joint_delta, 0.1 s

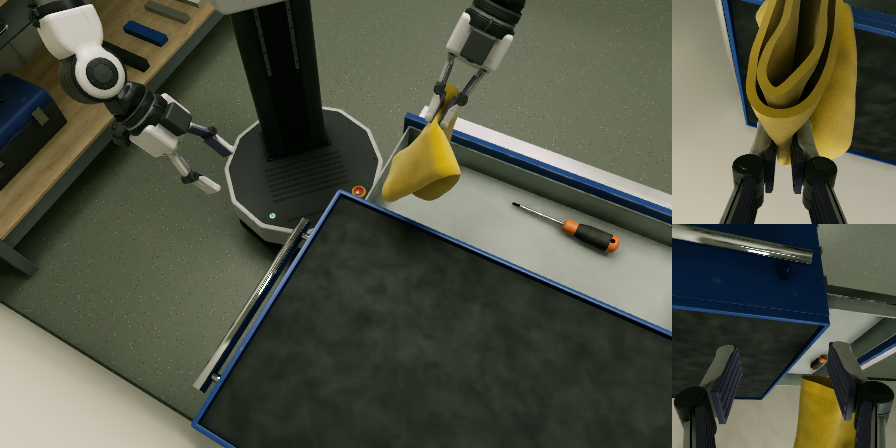R joints 148 11 110 46 -33 -107, 572 -196 1100, 27 50 -82, -88 47 0, 60. L joints 146 0 89 44 -47 -66, 647 136 1184, 28 -51 -81, 65 72 -23, 9. Torso joints 700. Camera 1087 -117 1766, -47 9 -88, 28 96 -5

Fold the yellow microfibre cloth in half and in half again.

R483503461471491535500 L472458442535470538496
